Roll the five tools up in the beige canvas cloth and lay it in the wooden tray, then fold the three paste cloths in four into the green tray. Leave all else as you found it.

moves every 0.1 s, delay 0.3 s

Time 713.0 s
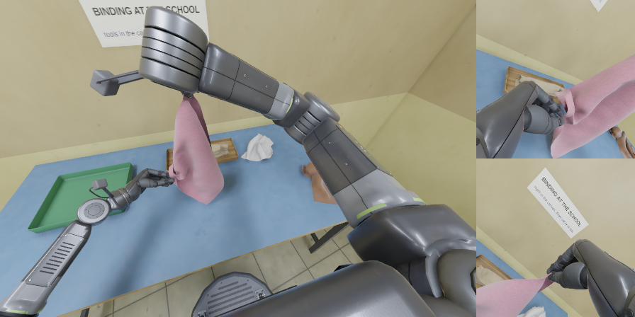C546 R466546348502588548465456583000t514543625i523549625m504550625r488547622l472550610e540553327 L438620334592531524526498403000t515463626i522450625m504453625r487453622l472451609e386612222

L496506498
L497505498499500502500
hold
L500500499
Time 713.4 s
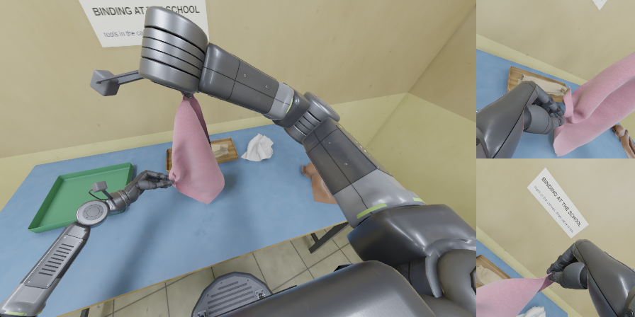C546 R466546348502588548465456583000t514543625i523549625m504550625r488547622l472550610e540553327 L437623333591533524526498403000t515463626i522450625m504453625r487453622l472451609e386612221

hold
hold
hold
hold
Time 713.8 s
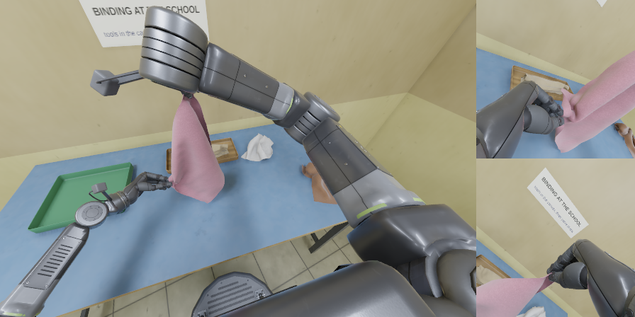C546 R466545348502588548465456583000t514543625i523549625m504550625r488547622l472550610e540553327 L435624333591534524526498404000t515463626i522450625m504453625r487453622l472451609e386611221

hold
hold
hold
hold
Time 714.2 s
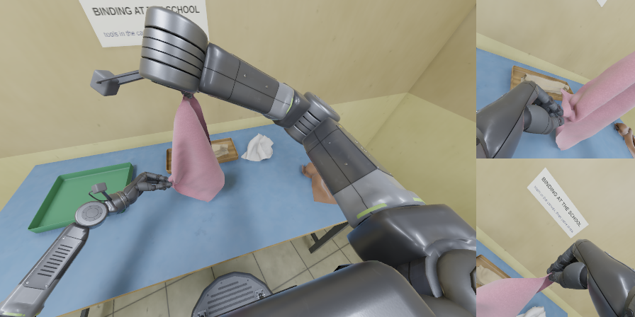C546 R466546348502588548465456583000t514543625i523549625m504550625r488547622l472550610e540553327 L435624333591534524526498404000t515463626i522450625m504453625r487453622l472451609e386611221

hold
hold
hold
hold
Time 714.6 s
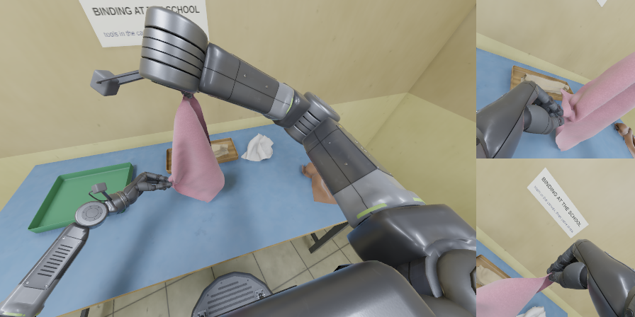C546 R466546348502588548465456583000t514543625i523549625m504550625r488547622l472550610e540553327 L435624333591534524526498404000t515463626i522450625m504453625r487453622l472451609e386612221

hold
hold
hold
hold
